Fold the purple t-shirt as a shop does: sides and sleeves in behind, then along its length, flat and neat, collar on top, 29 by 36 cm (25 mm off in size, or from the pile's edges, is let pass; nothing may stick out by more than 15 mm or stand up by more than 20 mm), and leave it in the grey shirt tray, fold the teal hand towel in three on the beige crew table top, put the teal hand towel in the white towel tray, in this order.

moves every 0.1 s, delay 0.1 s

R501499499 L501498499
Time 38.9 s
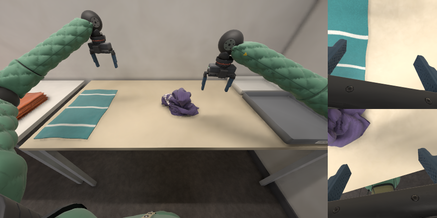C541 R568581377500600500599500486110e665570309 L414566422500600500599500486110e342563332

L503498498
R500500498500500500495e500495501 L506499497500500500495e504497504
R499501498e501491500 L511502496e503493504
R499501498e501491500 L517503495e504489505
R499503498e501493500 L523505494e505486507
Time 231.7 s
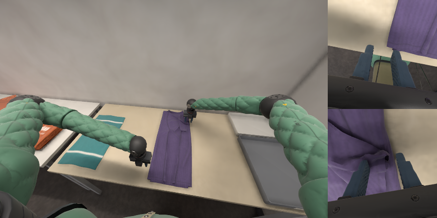C541 R560700428500600500599500486044e627581339 L470676320500600500599500485029e354581339

R501505499e488510505
R501501499500500500500e491511503
R501499499
hold
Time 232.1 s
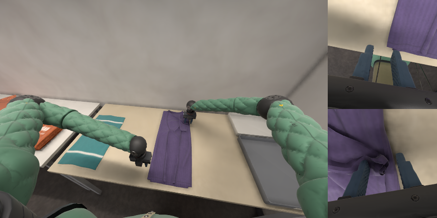C541 R560704428500600500599500486044e625582339 L470677320500600500599500485029e354581339

hold
hold
R500498499500500500491
hold
R500498499
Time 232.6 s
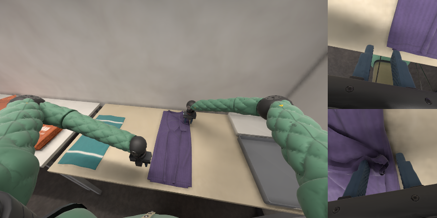C541 R560704428500600500599500486037e625582339 L470677320500600500599500485029e354581339

hold
R500499499500500500491
hold
hold
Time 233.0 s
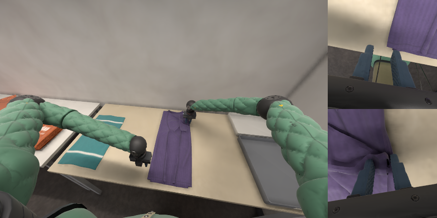C541 R560703428500600500599500486026e625582339 L470677320500600500599500485029e354581339

R500498499
R500498499501500500490
R500498499501500500490
R500498498500500500500
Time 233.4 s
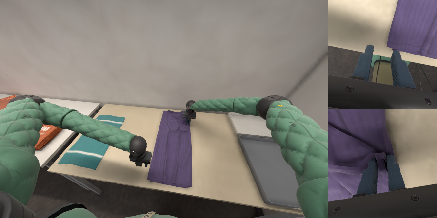C541 R560704428500600501599500486016e625582339 L470677320500600500599500485029e354581339

hold
R500499499500500500492
hold
hold
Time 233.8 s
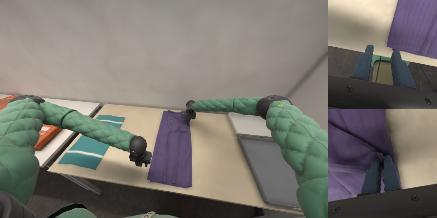C541 R559704428500600500599500486007e625582339 L470677320500600500599500485029e354581339

hold
R500498499
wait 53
R500496499
R499494499
R498490499
R497487499
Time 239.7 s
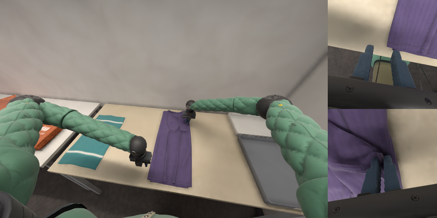C541 R559703428500600500599500486007e624582340 L470677320500600500599500485029e354581339

R495483499
R494482500
R494481501
R493481501
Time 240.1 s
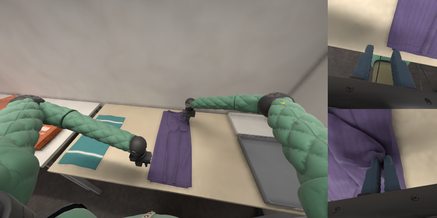C541 R557697428500600500599500486007e625579340 L470677320500600500599500485029e354581339

R493483500
R492485500
R492489500
R491491501
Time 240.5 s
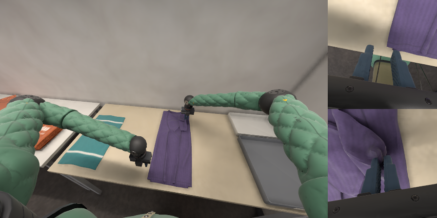C541 R554691429500600500599500486007e625575341 L470677320500600500599500485029e354581339

R490495501500500499500
R489497502500500498500
R487499502500500497500
R485498502499500496500
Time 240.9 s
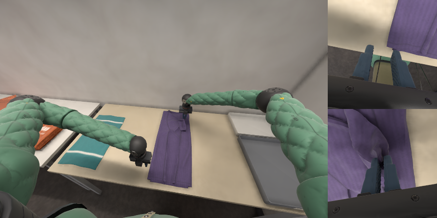C541 R549689430501600500599499486007e621575343 L470677320500600500599500485029e354581339

R482498502499500495500
R481498502500500494500
R480499502500500493500
R481499502499500492500
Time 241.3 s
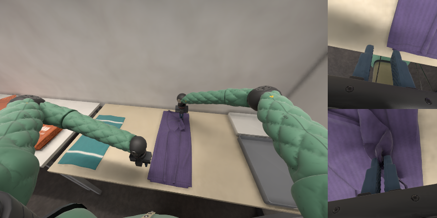C541 R542689431508600499599492486007e612574346 L470677320500600500599500485029e354581339

R483498503499500493500e461504512
R483498502499500493500
R485498502500500494500
R487499501500500495500
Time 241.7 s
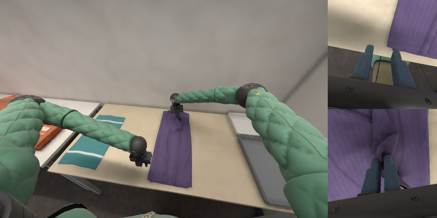C541 R535689433519598498597481487007e600573351 L471677320500600500599500485029e354581339

R493498501500500496500
R495498500
R499498499500500499500
hold
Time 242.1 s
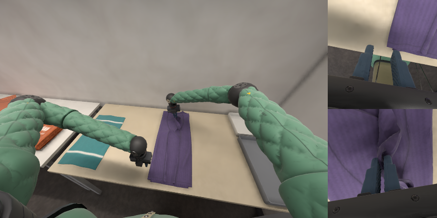C541 R531689434524597497596476487007e594574353 L471677319500600500599500485029e355581339

hold
hold
hold
hold
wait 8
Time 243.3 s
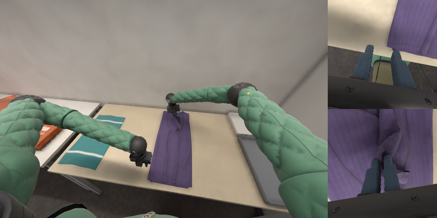C541 R530689434524597497596475487007e593574353 L471677319500600500599500485029e354581339

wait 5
R500499499
R498500499500500499500
R496502499500500497500
R493505499499500496500
R491506499499500496500
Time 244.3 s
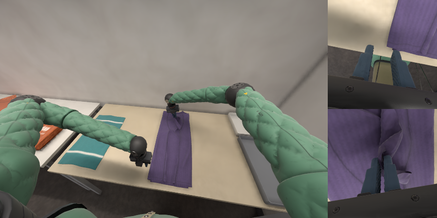C541 R529690434527596497595473487007e591574353 L471677319500600500599500485029e354581339

R490507500499500495500
R490507500500500494500
R489508500500500494500
R490507500500500494500
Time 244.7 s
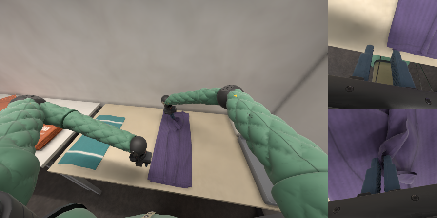C541 R525694434534594495593466487007e582578354 L471677319500600500599500485029e355581339

R490507499500500495500
R491506499500500495500
R492506499499500496500
R493503499499500497500
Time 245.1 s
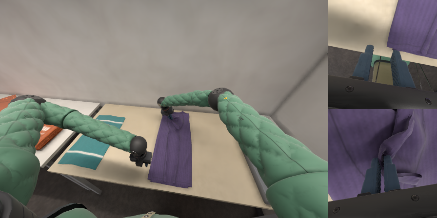C541 R520697435541591495590459487007e572581355 L471677319500600500599500485029e355581339

R498501499500500498500
hold
hold
hold
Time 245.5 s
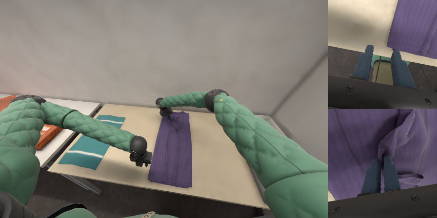C541 R519698435543590494589456488007e568583355 L471677319500600500599500485029e355581339

hold
hold
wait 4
R499500499
R497501500500500499500
